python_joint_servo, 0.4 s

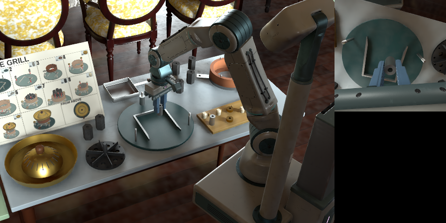R joints -40 20 -34 119 15 46 -3, 470 78 138, 0 -1 -100, 0 100 -1, 21. Torso joints 481. Base. Camera -508 1067 1259, 53 -56 -63, -71 -71 3
arm.servo_j([-0.704, 0.344, -0.602, 2.071, 0.261, 0.803, -0.051])
arm.gripper.move(0.021)
torso.move(0.481)
base.move(0.000, 0.000, 0.000)

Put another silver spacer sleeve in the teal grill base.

arm.servo_j([-0.784, 0.449, -0.533, 1.931, 0.297, 0.840, 0.094])
arm.gripper.move(0.017)
